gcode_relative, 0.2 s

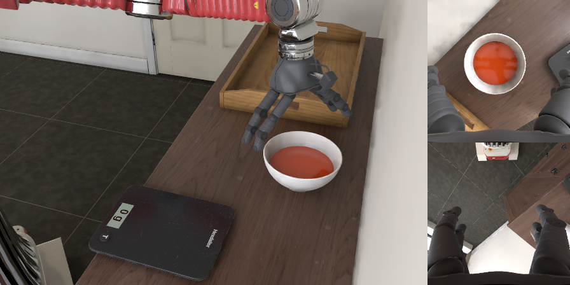R 544 7 274, 0 0 -100, 0 100 0, 126, tips 18 -74 147, 18 74 147, -18 74 147, -18 -74 147. L 495 723 117, 19 0 -98, 8 -100 1, 126, tips 18 101 127, 18 -102 129, -18 -102 129, -18 102 129. Camera 1051 297 618, -73 33 -60, 43 90 -3

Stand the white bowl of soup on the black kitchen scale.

T2 G91 G1 X2.2 Y2.4 Z-10.3 A0.2 B-0.6 C0.5 S126.1
